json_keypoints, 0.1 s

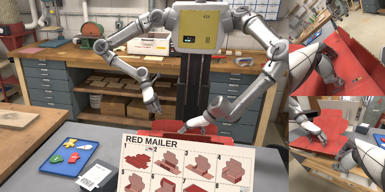R 407 -161 923, -2 52 -86, 100 2 -1, 6, tips 16 34 134, 17 67 135, 7 47 80, -11 43 71. L 532 24 857, 1 -1 -100, -9 100 -1, 86, tips 10 1 133, 25 -101 136, 5 -101 134, -12 -102 131. Base. Camera 1538 18 1568, -88 -21 -43, -23 97 -1
{"right": {"points": [409.7, -223.1, 1025.7, 394.2, -161.4, 923.1, 420.5, -160.8, 922.8], "thumb": [15.9, 34.3, 134.1], "index": [16.7, 66.6, 135.5], "middle": [6.6, 47.0, 79.8], "ring": [-10.9, 43.5, 71.2]}, "left": {"points": [531.4, 25.0, 977.2, 527.0, 76.2, 856.6, 537.1, -29.0, 857.9], "thumb": [10.3, 0.6, 133.3], "index": [24.7, -101.2, 135.5], "middle": [5.4, -101.5, 134.5], "ring": [-11.8, -101.8, 131.2]}, "base": [0.0, 0.0, 0.000]}

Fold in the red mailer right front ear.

{"right": {"points": [418.1, -237.4, 1016.7, 395.1, -170.0, 919.6, 415.9, -169.1, 917.5], "thumb": [16.4, 37.8, 134.1], "index": [17.2, 61.6, 135.5], "middle": [6.5, 47.1, 80.0], "ring": [-10.9, 43.5, 71.3]}, "left": {"points": [530.4, 26.6, 969.4, 526.0, 75.6, 848.4, 534.7, -27.3, 850.4], "thumb": [10.4, -1.6, 133.8], "index": [24.8, -100.5, 135.9], "middle": [6.5, -101.2, 135.3], "ring": [-11.8, -101.7, 131.2]}}
